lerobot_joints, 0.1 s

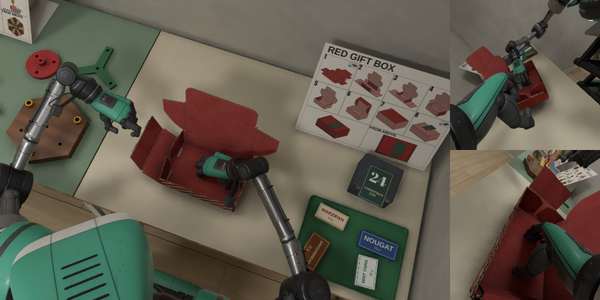R joints 57 41 -51 102 82 -71 -39, 488 -69 16, 1 1 -100, 11 99 1, 73, tips 15 2 124, 21 90 125, 4 89 125, -12 91 122, -28 91 108. L joints 55 41 -19 92 105 -102 -47, 478 188 162, -18 -25 -95, -3 97 -25, 26, tips 16 -18 107, 16 -75 107, 7 -44 74, -10 -40 65, -22 -39 59. Torso joints 181. Base. Camera 91 -219 1226, 38 12 -92, 34 -94 2
{"right_j1.pos": 56.9, "right_j2.pos": 40.6, "right_j3.pos": -50.7, "right_j4.pos": 101.7, "right_j5.pos": 82.0, "right_j6.pos": -71.5, "right_j7.pos": -39.2, "right_grip.pos": 76, "right_thumb_x.pos": 15.4, "right_thumb_y.pos": 1.6, "right_thumb_z.pos": 123.8, "right_index_x.pos": 20.6, "right_index_y.pos": 89.9, "right_index_z.pos": 125.4, "right_middle_x.pos": 4.0, "right_middle_y.pos": 88.7, "right_middle_z.pos": 124.7, "right_ring_x.pos": -12.2, "right_ring_y.pos": 91.5, "right_ring_z.pos": 122.0, "right_little_x.pos": -27.6, "right_little_y.pos": 91.3, "right_little_z.pos": 108.5, "left_j1.pos": 54.7, "left_j2.pos": 41.3, "left_j3.pos": -18.9, "left_j4.pos": 92.4, "left_j5.pos": 105.0, "left_j6.pos": -101.6, "left_j7.pos": -46.7, "left_grip.pos": 27, "left_thumb_x.pos": 15.9, "left_thumb_y.pos": -18.3, "left_thumb_z.pos": 106.6, "left_index_x.pos": 16.2, "left_index_y.pos": -75.3, "left_index_z.pos": 107.4, "left_middle_x.pos": 6.6, "left_middle_y.pos": -43.8, "left_middle_z.pos": 74.2, "left_ring_x.pos": -10.0, "left_ring_y.pos": -39.9, "left_ring_z.pos": 64.7, "left_little_x.pos": -21.6, "left_little_y.pos": -39.1, "left_little_z.pos": 59.5, "t1.pos": 181.0, "forward.pos": 0.0, "left.pos": 0.0, "turn_left.pos": 0.0}

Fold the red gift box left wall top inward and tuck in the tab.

{"right_j1.pos": 55.4, "right_j2.pos": 40.7, "right_j3.pos": -50.7, "right_j4.pos": 100.7, "right_j5.pos": 82.6, "right_j6.pos": -70.1, "right_j7.pos": -41.2, "right_grip.pos": 74, "right_thumb_x.pos": 15.3, "right_thumb_y.pos": 4.5, "right_thumb_z.pos": 124.4, "right_index_x.pos": 20.7, "right_index_y.pos": 89.8, "right_index_z.pos": 125.4, "right_middle_x.pos": 4.0, "right_middle_y.pos": 89.7, "right_middle_z.pos": 125.5, "right_ring_x.pos": -12.1, "right_ring_y.pos": 91.7, "right_ring_z.pos": 122.0, "right_little_x.pos": -28.2, "right_little_y.pos": 92.2, "right_little_z.pos": 108.0, "left_j1.pos": 48.7, "left_j2.pos": 42.7, "left_j3.pos": -13.3, "left_j4.pos": 88.6, "left_j5.pos": 110.1, "left_j6.pos": -101.5, "left_j7.pos": -55.1, "left_grip.pos": 27, "left_thumb_x.pos": 16.3, "left_thumb_y.pos": -18.0, "left_thumb_z.pos": 106.5, "left_index_x.pos": 15.8, "left_index_y.pos": -75.3, "left_index_z.pos": 107.3, "left_middle_x.pos": 6.6, "left_middle_y.pos": -43.8, "left_middle_z.pos": 74.3, "left_ring_x.pos": -10.0, "left_ring_y.pos": -40.0, "left_ring_z.pos": 65.8, "left_little_x.pos": -21.4, "left_little_y.pos": -39.1, "left_little_z.pos": 59.7, "t1.pos": 180.1, "forward.pos": 0.0, "left.pos": 0.0, "turn_left.pos": 0.0}
